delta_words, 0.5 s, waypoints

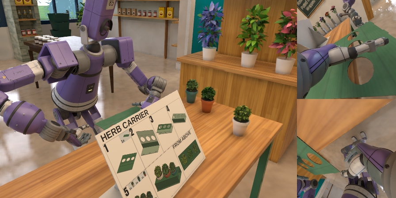R -294 586 953, 42 0 91, 0 100 0, 35, tips 15 22 124, 21 72 125, 4 72 125, -12 72 122. L -12 597 1077, -6 99 -12, 47 14 87, 96, tips 120 -12 54, 24 -131 110, 4 -136 115, -16 -131 110. Base. Camera 588, 0 40 92, 100 -1 0

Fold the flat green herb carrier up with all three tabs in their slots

R right 0 open 1t500500500i500500500m500500500r500500500 L left 9 up 20 near 11 tipaway 2 tipright 1t500500500i500500499m502499502r500500500 B500500500
